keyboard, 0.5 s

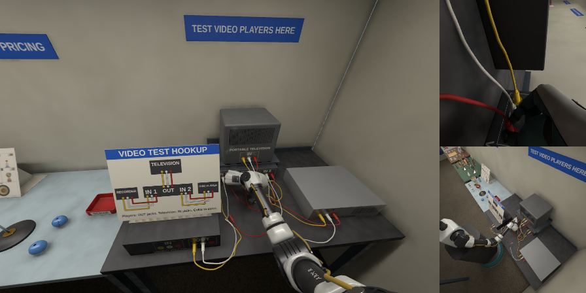R 59 644 612, -10 67 74, -99 -10 -4, 0, tips 17 36 125, 16 57 125, 6 45 63, -10 43 56, -22 42 51. Base. Head -21 32. Camera 689, 0 55 83, 100 -1 0

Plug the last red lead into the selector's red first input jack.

> r1 w2 thumb -1 0 0
